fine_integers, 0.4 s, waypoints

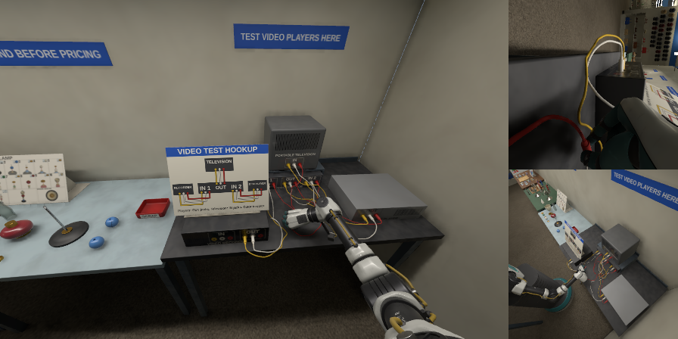R 535 -383 28, 74 6 -68, -9 100 -1, 0, tips 15 36 125, 16 58 127, 7 45 65, -10 42 58, -22 41 53. Base. Head -21 32. Camera 87 -38 688, 77 -31 -56, -37 -93 1
53485,-38304,2815,-1082,23103,299,11,1495,3639,12513,1627,5829,12668,675,4472,6536,-984,4174,5795,-2184,4100,5251,0,0,0,-3738,5646

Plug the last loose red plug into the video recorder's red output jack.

48152,-38070,3912,462,23204,-480,0,1595,4552,12264,1758,4858,12372,675,4471,6546,-1069,4225,5722,-2138,4129,5199,-14,7,0,-3740,5647
